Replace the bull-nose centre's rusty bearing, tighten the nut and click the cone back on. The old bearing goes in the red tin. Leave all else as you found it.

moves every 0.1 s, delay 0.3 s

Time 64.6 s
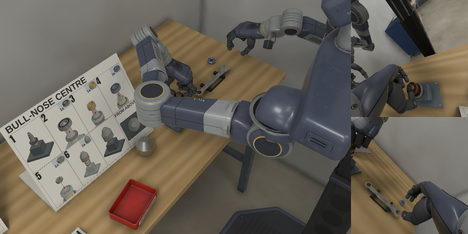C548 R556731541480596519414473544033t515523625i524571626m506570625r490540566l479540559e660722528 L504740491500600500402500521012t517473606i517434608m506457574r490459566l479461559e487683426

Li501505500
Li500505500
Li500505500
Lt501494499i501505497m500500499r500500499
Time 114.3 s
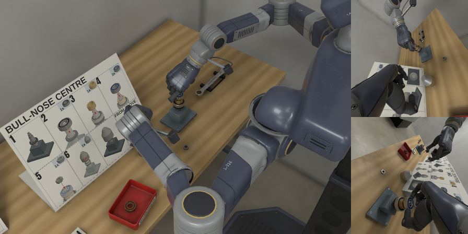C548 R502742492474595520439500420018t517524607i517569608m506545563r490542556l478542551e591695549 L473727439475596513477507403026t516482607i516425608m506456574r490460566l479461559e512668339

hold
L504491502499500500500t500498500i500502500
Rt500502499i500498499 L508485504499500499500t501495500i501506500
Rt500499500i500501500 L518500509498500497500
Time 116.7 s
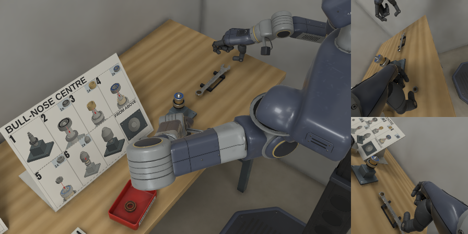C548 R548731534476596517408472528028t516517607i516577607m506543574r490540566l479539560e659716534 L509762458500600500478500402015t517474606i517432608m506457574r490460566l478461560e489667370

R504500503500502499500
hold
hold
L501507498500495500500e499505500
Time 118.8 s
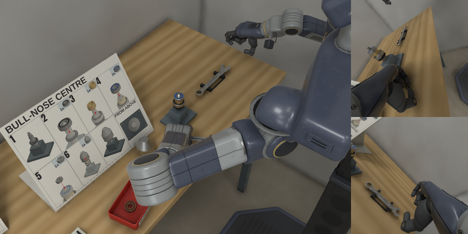C548 R556731541479596518414473543028t516517607i516577607m506543574r490540566l479539560e662718530 L509770457500600500488500401007t518470606i518437607m506457574r490460566l478461560e489677367

Lt501488494i502511494m500500497r500500498l500500498
Lt502480488i504519487r500500497l501500497
Lt503478487i505520486m500500497
Lt503477486i505522486m500500497r500500497l501499497
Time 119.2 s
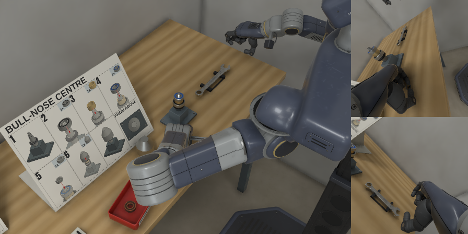C548 R556731541479596518414473543028t516517607i516577607m506543574r490540566l479539560e662718530 L509770457500600500488500401005t518468606i518440607m506457574r490460566l478461560e489677367

Lm500500497r500500497
Lm500500497l500500498
Lt502477485i505522485m500500497r500500497l500500498
hold
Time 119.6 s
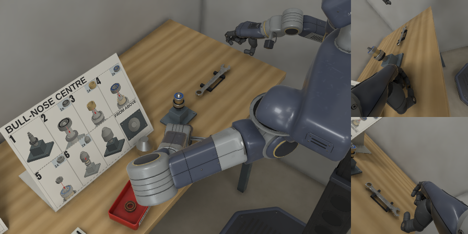C548 R556731541479596518414473543028t516517607i516577607m506543574r490540566l479539560e662718530 L509770457500600500488500401004t519467606i518440607m507457570r490460563l479460556e489677367

Lm500500497r500499497l500499498
L500497500
L500492500
L501485500t501477485i505522484m500499498r500499499l500499498
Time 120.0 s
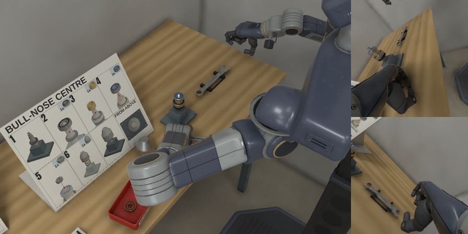C548 R556731541479596518414473543028t516517607i516577607m506543574r490540566l479539560e662718530 L509770457500600500488500401004t519467607i518440608m507456566r490460559l479460553e489677367

L500477501
L500472505
L499471511500498500500m500499499r499499499
L498469518500497500500
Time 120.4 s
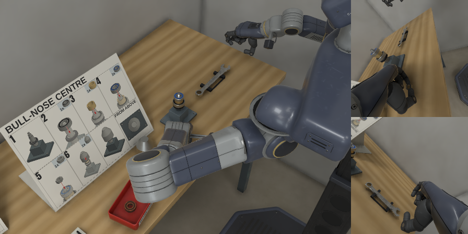C548 R556731541479596518414473543028t516517607i516577607m506543574r490540566l479539560e662718530 L509767457500600500488500401004t519467607i518440608m507456564r490459557l478459552e489674367

L497466525500496500500e496487513
L495464529500496500500e496494516
L495464530500496500500e495501515
L495468532500495500500e493505520
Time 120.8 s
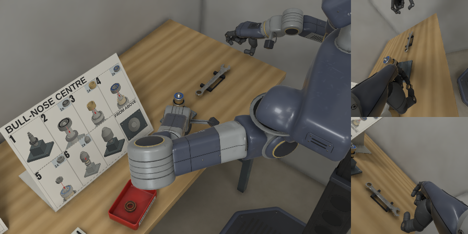C548 R556731541479596518414473543028t516517607i516577607m506543574r490540566l479539560e663717530 L508752464500600500491500400005t519467607i518440608m507455562r490458556l478458551e489663372

L493475536500495500500
L494483536500495500500
L496491531500495500500
L497500521500496501500
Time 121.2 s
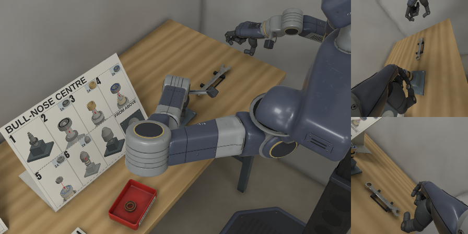C548 R556731541479596518414473543028t516517607i516577607m506543574r490540566l479539560e662718530 L505738476500600500498500400005t519467607i518440608m507455562r490458556l478458551e487663377

L498508510
L500509502501500500500
hold
hold
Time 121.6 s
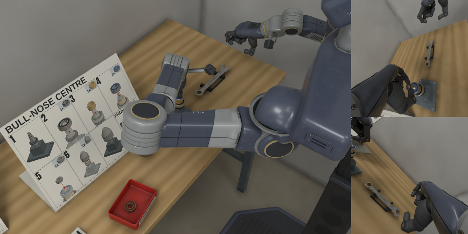C548 R556731541479596518414473544028t516517607i516577607m506543574r490540566l479539560e662718530 L503735490500600499505499400005t519467607i518440608m507455562r490458556l478458551e484664391

L500500499
hold
L501501499
L501504499500500501500e500499504
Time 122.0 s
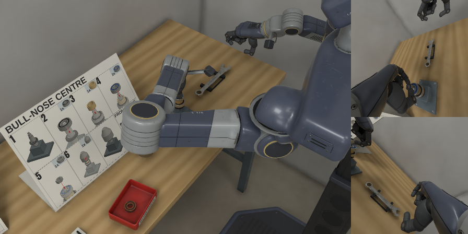C548 R556731541479596518414473543028t516517607i516577607m506543574r490540566l479539560e663718530 L503737491500600500505500400005t519467607i518440608m507455562r490458556l478458551e484665391

L501506499e499500502
L500505499e499503501
L500504499e500501502
Le500501501
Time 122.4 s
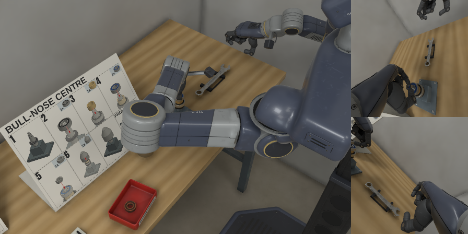C548 R556731541479596518414473543028t516517607i516577607m506543574r490540566l479539560e662718530 L503738491500600500505500400005t519467607i518440608m507455562r490458556l478458551e484665392

hold
hold
L500500499500491500500t499487493i502513493
L501500498500481499500t500499500i500501500
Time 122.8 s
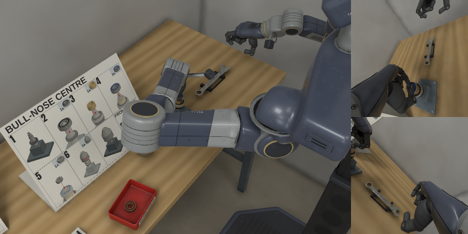C548 R557731541479596518414473544028t516517607i516577607m506543574r490540566l479539560e663718530 L503739491499600500505500400005t519467607i518440608m507455562r490458556l478458551e483665392

L500499497500472499500t501502500i500499500e499507509
L500499497500464500500t502503500i500497500
L501499498500461500500t501504501i500497499
L501498499500461500500t499507500i499493499m500501503r500501502l500501501
